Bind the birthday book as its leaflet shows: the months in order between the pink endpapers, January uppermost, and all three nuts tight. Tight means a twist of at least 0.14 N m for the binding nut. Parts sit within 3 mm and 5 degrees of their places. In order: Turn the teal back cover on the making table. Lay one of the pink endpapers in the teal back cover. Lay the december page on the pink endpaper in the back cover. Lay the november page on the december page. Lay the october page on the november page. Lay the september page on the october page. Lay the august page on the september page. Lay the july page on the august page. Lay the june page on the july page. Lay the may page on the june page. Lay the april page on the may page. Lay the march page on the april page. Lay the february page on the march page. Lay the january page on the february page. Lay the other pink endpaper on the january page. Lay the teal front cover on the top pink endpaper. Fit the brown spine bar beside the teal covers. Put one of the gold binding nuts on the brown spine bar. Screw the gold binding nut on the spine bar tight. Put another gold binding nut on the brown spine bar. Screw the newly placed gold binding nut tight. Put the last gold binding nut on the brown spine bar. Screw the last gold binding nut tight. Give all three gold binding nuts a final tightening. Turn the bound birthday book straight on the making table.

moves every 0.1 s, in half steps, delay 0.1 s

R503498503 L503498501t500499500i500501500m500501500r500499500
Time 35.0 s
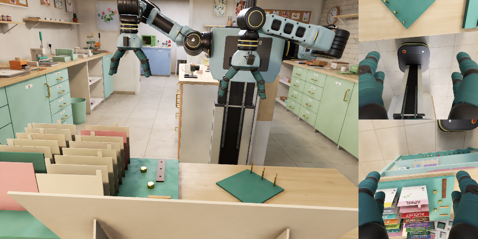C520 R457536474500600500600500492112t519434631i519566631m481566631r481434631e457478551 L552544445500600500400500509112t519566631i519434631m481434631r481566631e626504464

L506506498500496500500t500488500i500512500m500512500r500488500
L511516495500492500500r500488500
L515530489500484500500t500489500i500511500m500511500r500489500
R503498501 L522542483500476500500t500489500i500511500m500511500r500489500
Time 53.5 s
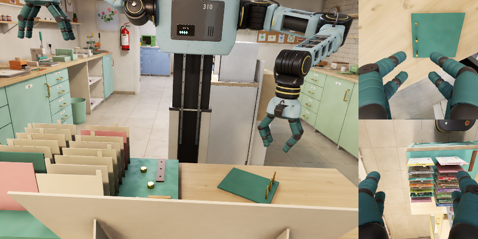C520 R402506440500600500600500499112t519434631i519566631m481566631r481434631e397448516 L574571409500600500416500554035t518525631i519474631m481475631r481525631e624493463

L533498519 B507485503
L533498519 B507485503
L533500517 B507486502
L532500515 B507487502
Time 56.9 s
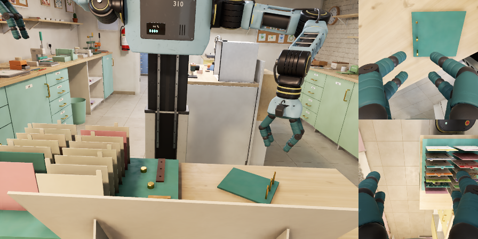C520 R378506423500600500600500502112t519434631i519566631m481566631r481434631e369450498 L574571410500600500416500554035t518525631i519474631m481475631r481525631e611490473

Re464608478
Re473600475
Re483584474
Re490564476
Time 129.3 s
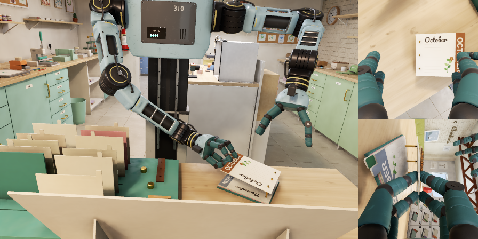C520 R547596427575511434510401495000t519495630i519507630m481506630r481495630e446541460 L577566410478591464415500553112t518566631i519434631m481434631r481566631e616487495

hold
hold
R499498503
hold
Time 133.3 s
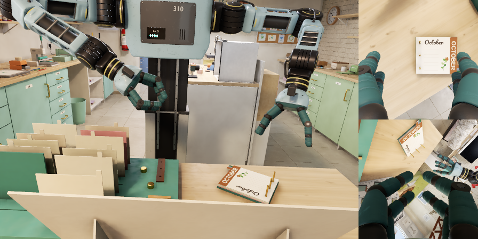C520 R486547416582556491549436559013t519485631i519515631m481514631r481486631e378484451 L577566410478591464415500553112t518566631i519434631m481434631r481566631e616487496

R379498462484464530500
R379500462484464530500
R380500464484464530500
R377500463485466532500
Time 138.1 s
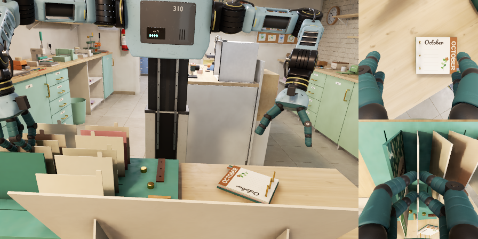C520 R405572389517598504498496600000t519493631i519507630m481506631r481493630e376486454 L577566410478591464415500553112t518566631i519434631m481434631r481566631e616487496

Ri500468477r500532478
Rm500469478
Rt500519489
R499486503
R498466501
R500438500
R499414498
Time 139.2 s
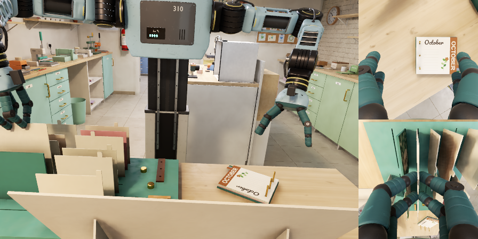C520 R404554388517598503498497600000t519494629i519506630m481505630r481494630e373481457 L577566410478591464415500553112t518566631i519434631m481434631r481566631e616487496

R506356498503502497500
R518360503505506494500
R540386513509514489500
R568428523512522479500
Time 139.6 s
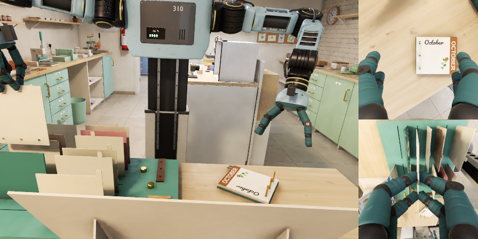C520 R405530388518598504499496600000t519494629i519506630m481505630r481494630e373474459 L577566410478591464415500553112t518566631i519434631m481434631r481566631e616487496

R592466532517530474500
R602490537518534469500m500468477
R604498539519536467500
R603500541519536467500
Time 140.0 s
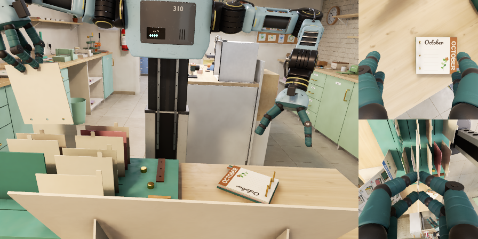C520 R418521392531595507513488598000t519494629i519506630m481505630r481494630e374472459 L577566410478591464415500553112t518566631i519434631m481434631r481566631e616487496

R603500541519536467500e492508509
R607500542519538467500
R609504541518538465500
R607510542518538465500
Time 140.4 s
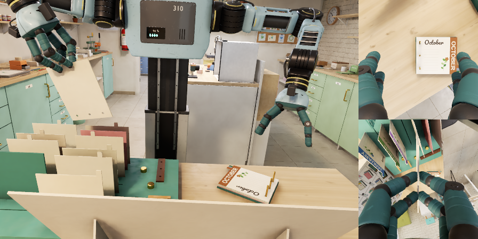C520 R436521398548587508530475592000t519494629i519506630m481505630r481494630e372474461 L577566410478591464415500553112t518566631i519434631m481434631r481566631e616487496

R603516541518536465500
R602522539518536465500
R602528539518538465500
R604532539519538467500e501516496
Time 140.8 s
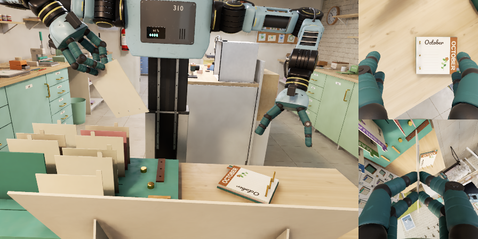C520 R451523404563577505541461583000t519494629i519506630m481505630r481494630e371477462 L577566410478591464415500553112t518566631i519434631m481434631r481566631e616487496

R604538539519538467500
R604542539519538467500
R602548537516538466500
R599550536516538466500
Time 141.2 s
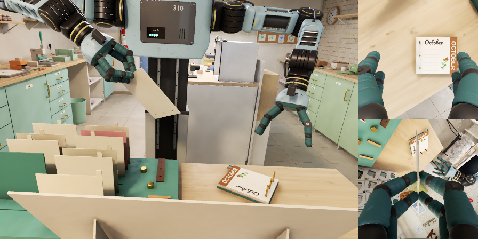C520 R471529410578563497549443566000t519494629i519506630m481505630r481494630e371480461 L577566410478591464415500553112t518566631i519434631m481434631r481566631e616487496

R597556535516538466500
R597560537519538467500
R595564537519536467500e569500420
R590566539517536467500
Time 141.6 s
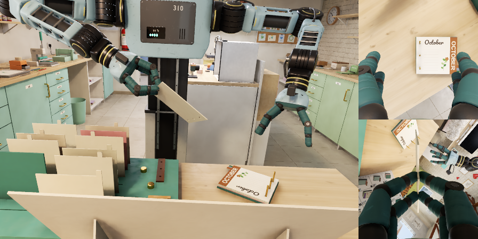C520 R488538415586549485549428549000t519494629i519506630m481505630r481494630e377482453 L577566410478591464415500553112t518566631i519434631m481434631r481566631e616487495

R583574539517538467500
R580582540518538469500e577600445
R576588541518538469500
R573590540518538469500
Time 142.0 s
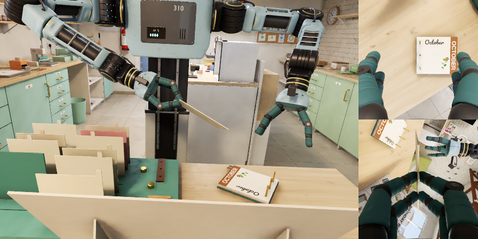C520 R504549421589535471543415531000t519494629i519506630m481505630r481494630e390488441 L577566410478591464415500553112t518566631i519434631m481434631r481566631e616487496

R573592538517540467500e584652501
R575592539517540467500
R580592540517538467500
R583590539520538469500m500468476r500530479e610636552
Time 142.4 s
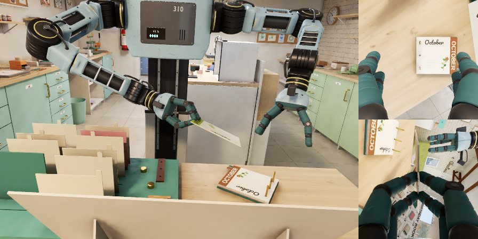C520 R515562425587524457534407516000t519494629i519506630m481505630r481494630e403513439 L577566410478591464415500553112t518566631i519434631m481434631r481566631e616487496

R589584529518536471500
R595576515517532474500
R592562494512526479500e619568553
R586546480508518487500
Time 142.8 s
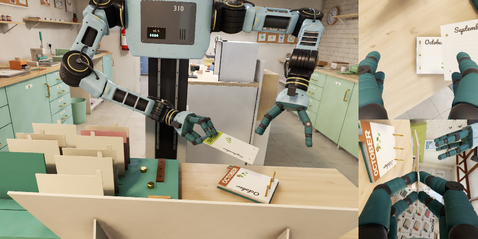C520 R531578430579514440517401500000t519494629i519506630m481505630r481494630e422533448 L577566410478591464415500553112t518566631i519434631m481434631r481566631e616487496

R568534475506510492500
R546534479
R524534488
R510530497
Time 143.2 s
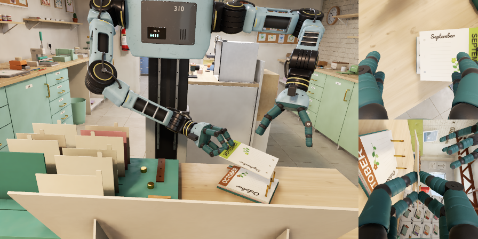C520 R544585426575511435510401495000t519494629i519506630m481505630r481494630e437539454 L577566410478591464415500553112t518566631i519434631m481434631r481566631e616487495

R502522499
hold
hold
hold
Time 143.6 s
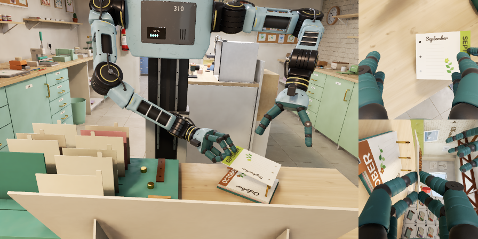C520 R545589425575511435510401495000t519494629i519506630m481505630r481494630e440540456 L577566410478591464415500553112t518566631i519434631m481434631r481566631e616487496

hold
hold
R497504499497502499500
R497508497497504499500
R497512499
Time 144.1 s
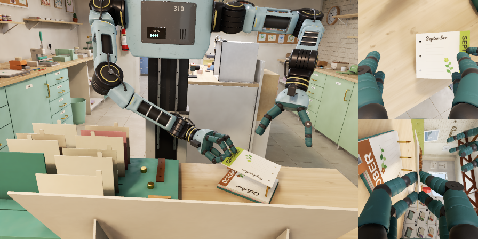C520 R545589425575511435510401495000t519494629i519506630m481505630r481494630e440540456 L577566410478591464415500553112t518566631i519434631m481434631r481566631e616487496

R498510501
R499506503
Rt500518490m500467475
hold
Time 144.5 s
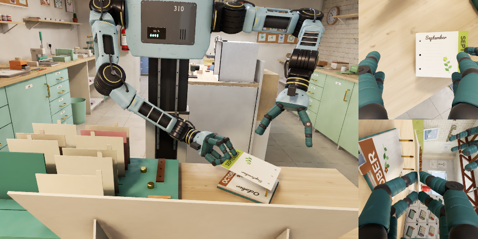C520 R545591425574510434510401495000t519494629i519506630m481505630r481494630e442541458 L577566410478591464415500553112t518566631i519434631m481434631r481566631e616487496

hold
R499500503
R499502503
R498504501
R496506501
R496506501
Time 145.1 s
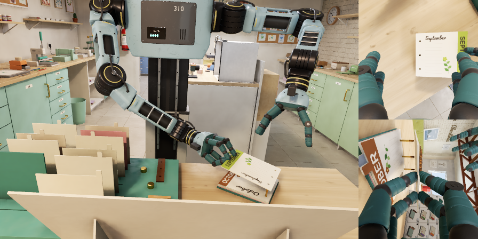C520 R545592425574510434510401495000t519494629i519505630m481505630r481494630e442541458 L577566410478591464415500553112t518566631i519434631m481434631r481566631e616487496

R497508503
R499510503
R499512503
R498512501
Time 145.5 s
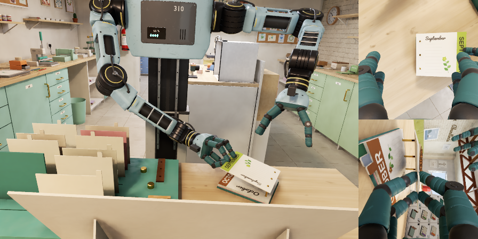C520 R545594425574510433510401495000t519494629i519505630m481505630r481494630e443541459 L577566410478591464415500553112t518566631i519434631m481434631r481566631e616487496

R497510503
R496508501
hold
hold
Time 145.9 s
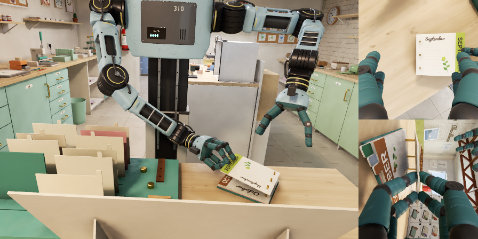C520 R545596425574510434509401495000t519494629i519505630m481505630r481494630e444542460 L577566410478591464415500553112t518566631i519434631m481434631r481566631e616487496

hold
Rt500514493i500475484m500474482r500524485
Rt500505498i500491496m500490495r500509496
Rt500499500i500501500m500501500r500499500
Rt500497500i500503500m500503500r500497500
R499498503t500496500i500504500m500504500r500496500
hold
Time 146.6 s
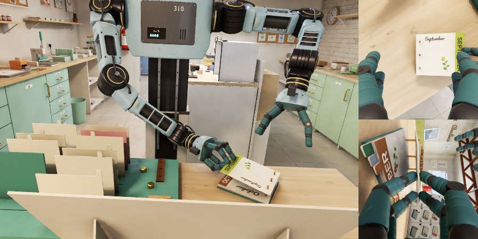C520 R545596425574510434510401495001t519491630i519508630m481508631r481491630e444542460 L577566410478591464415500553112t518566631i519434631m481434631r481566631e616487495

Rt500498500
hold
Ri500502500m500502500r500499500
R493498504
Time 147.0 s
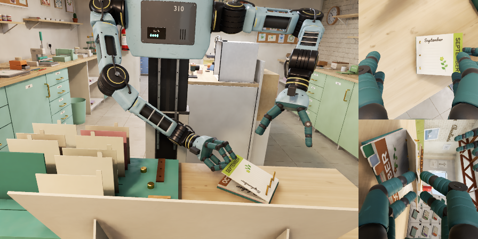C520 R545596425574510434510401495005t519489630i519511630m481510631r481489630e444542460 L577566410478591464415500553112t518566631i519434631m481434631r481566631e616487495

R490498507
R480498510
R476498516e483498493
R469498520
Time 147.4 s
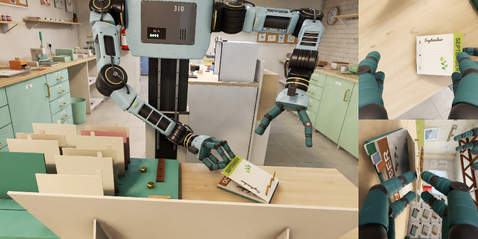C520 R543596426574510433510401495007t519489630i519512630m481512631r481488630e443542460 L577566410478591464415500553112t518566631i519434631m481434631r481566631e616487496

R463494524
R451486526497496503500
R445478524495492506500
R455480516t500499500i500501500m500501500r500499500
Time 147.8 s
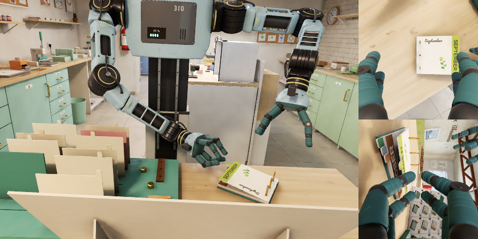C520 R537595429574511434511401496007t519489630i519512630m481512631r481488630e437542458 L577566410478591464415500553112t518566631i519434631m481434631r481566631e616487495

R473486508t500498501m500502500r500498500
Rt500498501i500502500
Rt500498501r500498501
hold
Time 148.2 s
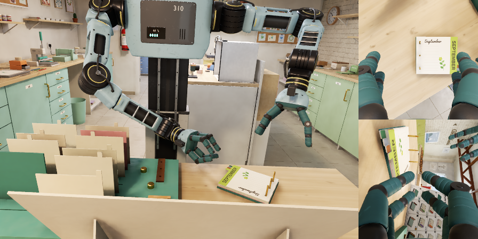C520 R532593431576511436513401497010t519487631i519513631m481514631r481487630e430540455 L577566410478591464415500553112t518566631i519434631m481434631r481566631e616487495

hold
R480474498494488508500t500499500
R462446493489478518500e437450446
R446422489485470526500
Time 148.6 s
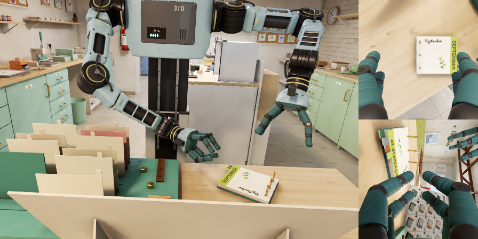C520 R531591431577512438515401499012t519486631i519514631m481514631r481485631e429540455 L577566410478591464415500553112t518566631i519434631m481434631r481566631e616487495

R441412487484466528500
R441408487482466529500e413394437
R444408488482464529500
R444408488482464529500
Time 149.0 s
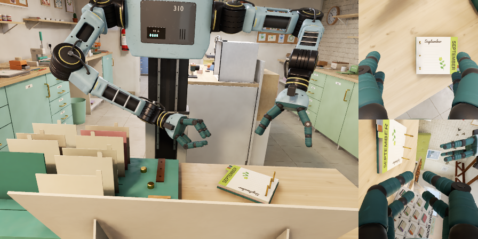C520 R522577428585521451530405512013t519485631i519514631m481514631r481485631e414526444 L577566410478591464415500553112t518566631i519434631m481434631r481566631e616487495

R443410486482464531500
R441408487484464530500e424378486
R441410487484464528500
R441416487484464528500
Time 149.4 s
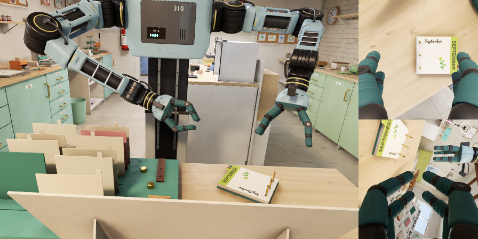C520 R513563426588532466542414528013t519485631i519514631m481514631r481485631e402506437 L577566410478591464415500553112t518566631i519434631m481434631r481566631e616487496

R441424487482464529500
R441434485482464531500
R439444486484464530500
R438456484484464530500
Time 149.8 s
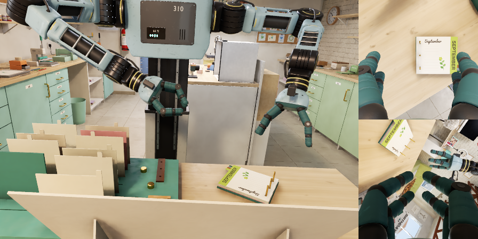C520 R503551424588544480548425545013t519485631i519514631m481514631r481485631e392486439 L577566410478591464415500553112t518566631i519434631m481434631r481566631e616487496

R436468484484464530500
R435478480482464531500e466470533
R435486480482464531500
R435494478482466531500
